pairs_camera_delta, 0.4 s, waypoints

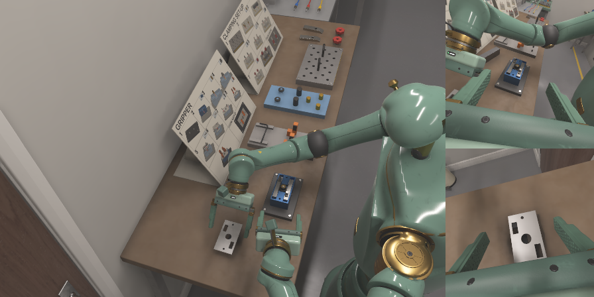R 19 248 1300, -18 97 15, -94 -21 27, 104. L 159 192 1169, 17 -49 86, 99 8 -15, 90. Base. Camera 1219, -7 -65 -76

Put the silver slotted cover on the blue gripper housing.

R: position x=+0 y=+1 z=+2 rotation rx=-0.1 ry=+0.0 rz=+0.1 | L: position x=+0 y=+2 z=+0 rotation rx=+0.3 ry=+0.1 rz=+0.1 | base forward=+0 left=+0 turn_left=+0.0
